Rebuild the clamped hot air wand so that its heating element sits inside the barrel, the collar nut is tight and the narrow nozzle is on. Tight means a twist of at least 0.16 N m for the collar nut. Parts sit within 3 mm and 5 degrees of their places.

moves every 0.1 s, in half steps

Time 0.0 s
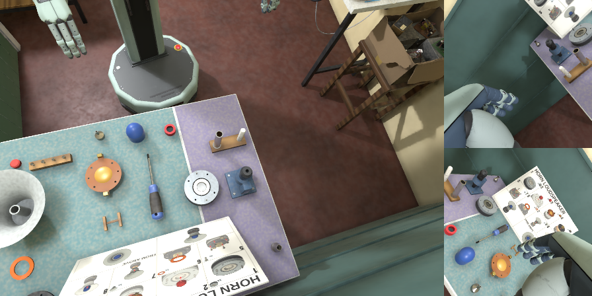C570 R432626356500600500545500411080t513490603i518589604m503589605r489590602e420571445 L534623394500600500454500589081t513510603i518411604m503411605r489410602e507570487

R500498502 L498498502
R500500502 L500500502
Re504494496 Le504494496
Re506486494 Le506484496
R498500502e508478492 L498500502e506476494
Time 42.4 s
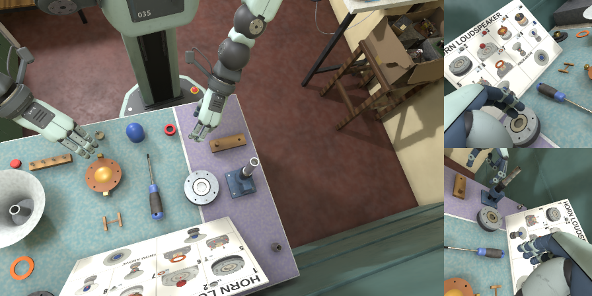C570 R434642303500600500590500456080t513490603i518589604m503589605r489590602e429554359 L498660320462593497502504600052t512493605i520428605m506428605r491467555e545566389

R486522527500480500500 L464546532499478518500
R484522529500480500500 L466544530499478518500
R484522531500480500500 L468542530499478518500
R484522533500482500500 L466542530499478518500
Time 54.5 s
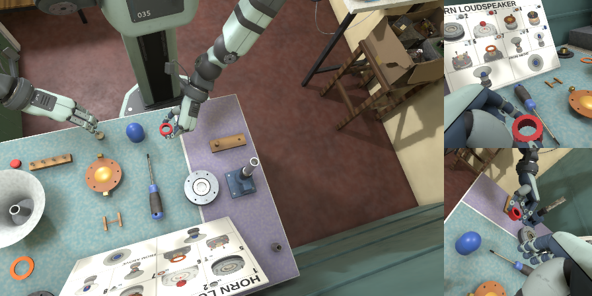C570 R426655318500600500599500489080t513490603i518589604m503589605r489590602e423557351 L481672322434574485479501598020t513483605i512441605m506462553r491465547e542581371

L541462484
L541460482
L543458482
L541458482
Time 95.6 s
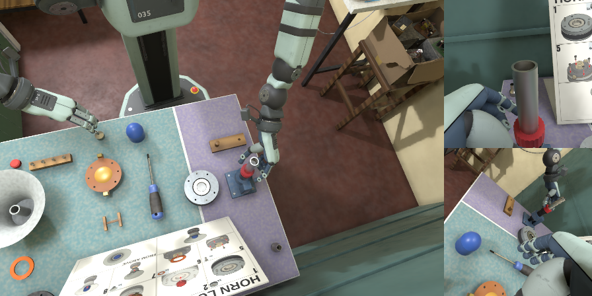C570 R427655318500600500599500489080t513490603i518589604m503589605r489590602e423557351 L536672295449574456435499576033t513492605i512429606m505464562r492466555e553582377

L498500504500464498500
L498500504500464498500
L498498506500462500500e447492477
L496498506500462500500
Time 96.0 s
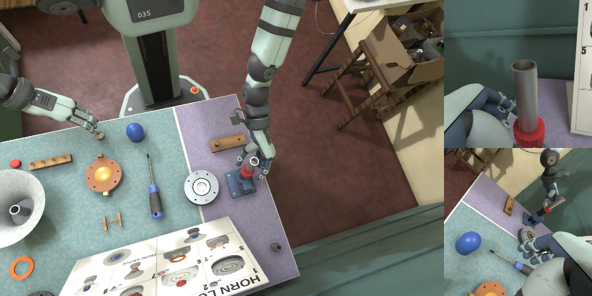C570 R426655318500600500599500489080t513490603i518589604m503589605r489590602e423557351 L536672295462574444417500556033t513492605i512429606m505464562r492466555e544579373

L496498506500462500500
L496498504500462500500
L498498504500462500500
L498500504500462500500
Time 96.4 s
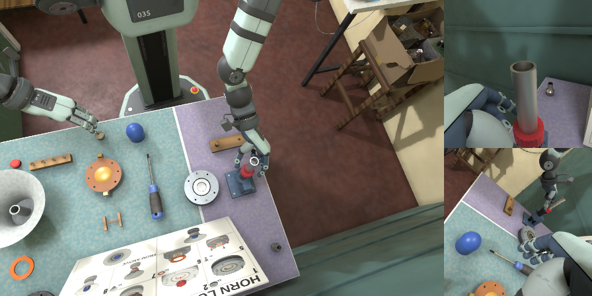C570 R426655318500600500599500489080t513490603i518589604m503589605r489590602e423557351 L536672295478574437405500532033t513492605i512429606m505464562r492466555e533580368

L498500504500462500500
L496500504500462500500
L496500504500464500500
L496500504500464500500
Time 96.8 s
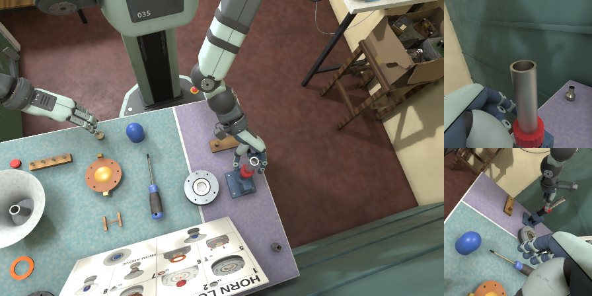C570 R426655318500600500599500489080t513490603i518589604m503589605r489590602e423557351 L535672295495574433400499506033t513492605i512429606m505464562r492466555e523584364

L498500504500462500500e469534480
L496500502500464498500
L498500502500468500500
L498498502500474500500
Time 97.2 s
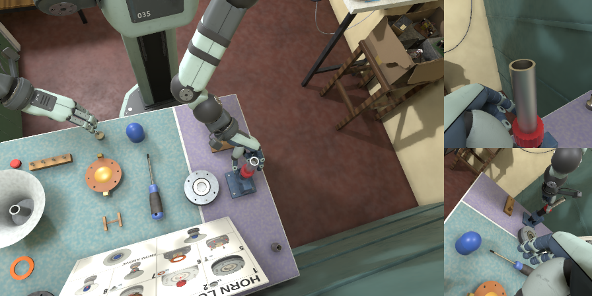C570 R426655318500600500599500489080t513490603i518589604m503589605r489590602e423557351 L535672295513574434402500481033t513492605i512429606m505464562r492466555e517590360

L500498504500480500500
L500498504500488500500
L500500504500494500500
hold
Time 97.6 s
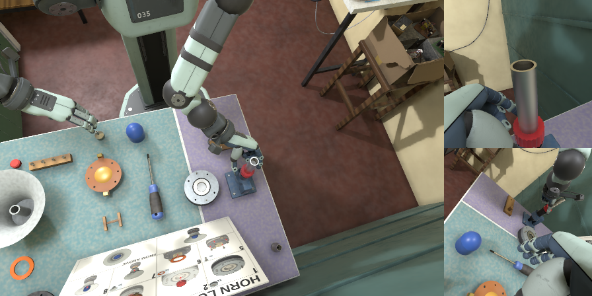C570 R426655318500600500599500489080t513490603i518589604m503589605r489590602e423557351 L535672296519574436404500471033t513492605i512429606m505464562r492466555e514593359

L502498502
hold
Lt500497500i500503500
Lt500496500i500504500
Lt500496500i500504500
Lt500496500i500505500
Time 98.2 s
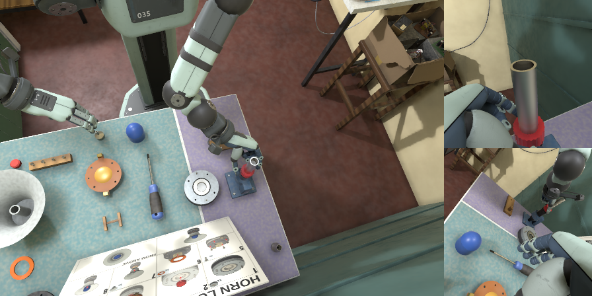C570 R426655318500600500599500489080t513490603i518589604m503589605r489590602e423557351 L535672296519574436404500471029t513489605i512432606m505464562r492466555e514593359

Lt500496500i500505500
Lt500496500i500505500
Lt500496500i500506500
Lt500500499i500506500
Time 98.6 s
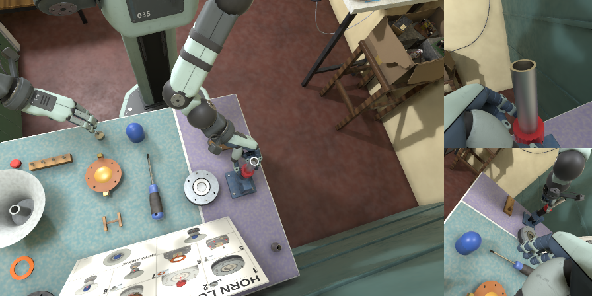C570 R426655318500600500599500489080t513490603i518589604m503589605r489590602e423557351 L535672296519574436404500471023t513486605i512438606m505464562r492466555e514593359

Lt500501500i500506500
Lt500498499i501503499
Lt500490499i501508498m500500499r500500499
Lt500488498i501510497m500500497r500500497
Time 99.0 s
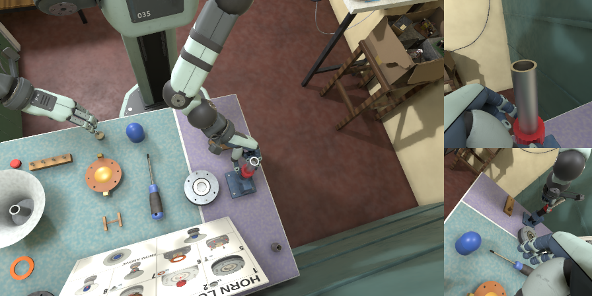C570 R426655318500600500599500489080t513490603i518589604m503589605r489590602e423557351 L535672296519574436404500471021t513485604i513441605m505464562r492466555e514593359

Li501510498
Li501511498m500500497
Lt501490499m500500497r500500498
Lr500500498
Lt502489498i502512497m500500497r500500498
L502498502500502500500t502488498r500500498
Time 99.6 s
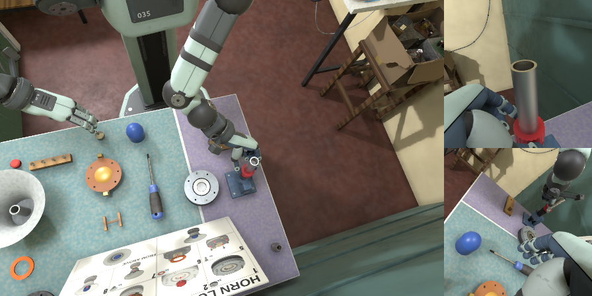C570 R426655318500600500599500489080t513490603i518589604m503589605r489590602e423557351 L535672296519574436404500471020t513484604i512441605m505464556r492466551e514593359

L502498502500504500500m500500497r500500498
L502498500500510500500t501487498i502512497r500500498
L504498502500514500500i502513497m500499498r500499498
L504498500498522500500
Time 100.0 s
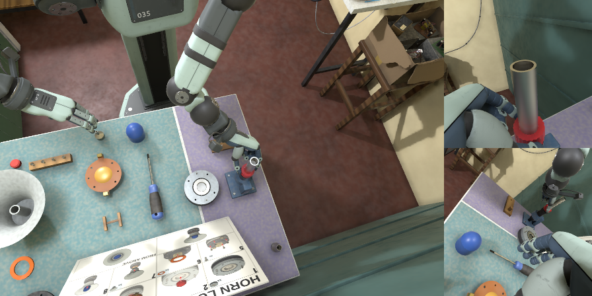C570 R426655318500600500599500489080t513490603i518589604m503589605r489590602e423557351 L535672296514575435402500478020t513484605i513441605m505463554r492466548e516591360

L506498500498528500500t501485497i502515496m500499499
L506498500500532500500t502484497r500499499
L506498500500532500500t502482496i502517495
L504498500500534500500i503517495r500499499
